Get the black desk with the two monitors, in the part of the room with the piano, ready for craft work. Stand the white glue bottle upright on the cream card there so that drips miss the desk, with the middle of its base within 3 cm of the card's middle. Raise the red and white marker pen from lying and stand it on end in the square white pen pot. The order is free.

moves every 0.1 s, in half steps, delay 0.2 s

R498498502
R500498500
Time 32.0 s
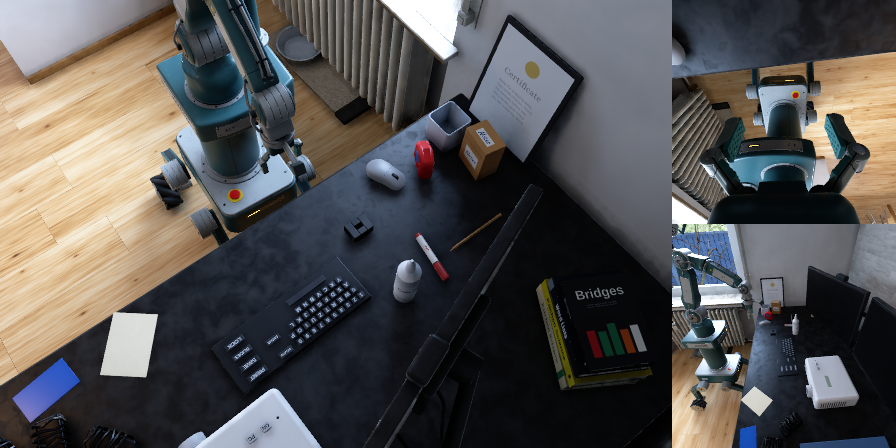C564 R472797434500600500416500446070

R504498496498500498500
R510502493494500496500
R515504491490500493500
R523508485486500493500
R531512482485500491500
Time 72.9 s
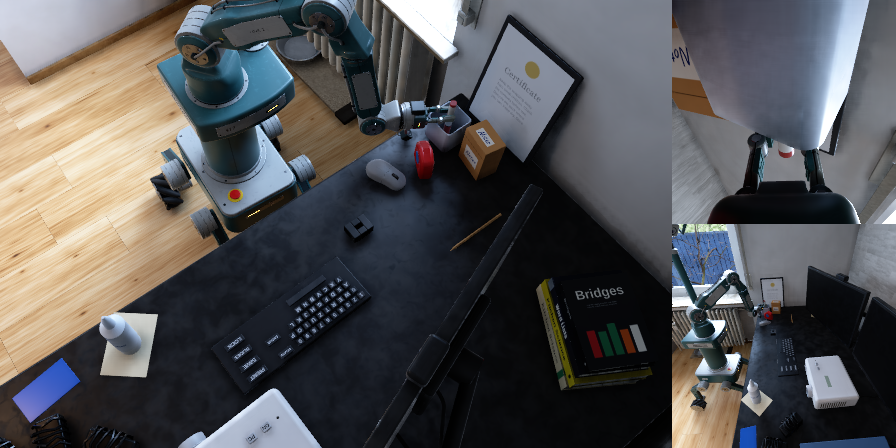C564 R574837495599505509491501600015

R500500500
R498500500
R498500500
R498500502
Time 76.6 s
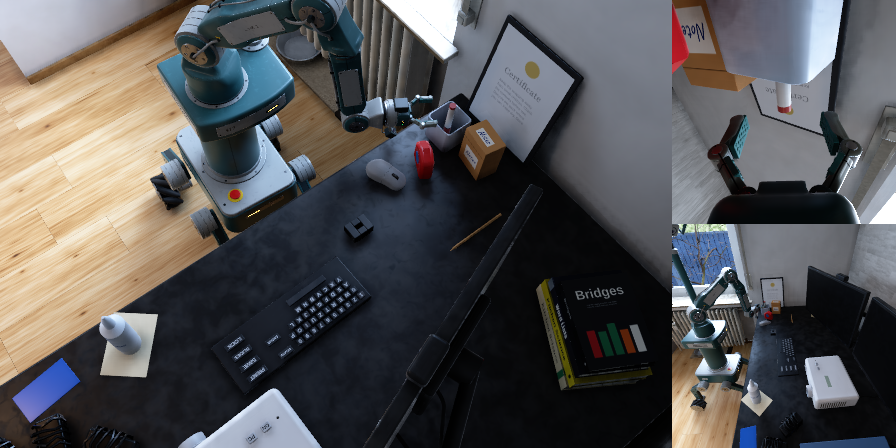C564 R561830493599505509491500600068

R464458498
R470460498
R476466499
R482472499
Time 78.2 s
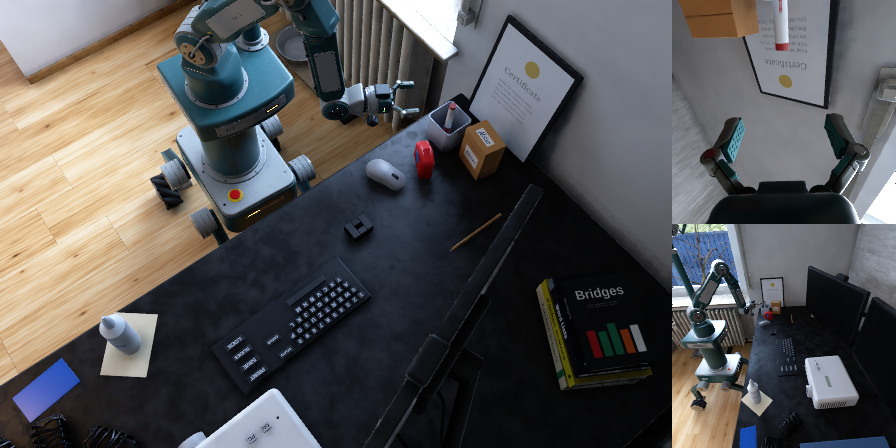C564 R551818493599505509491500600070

done
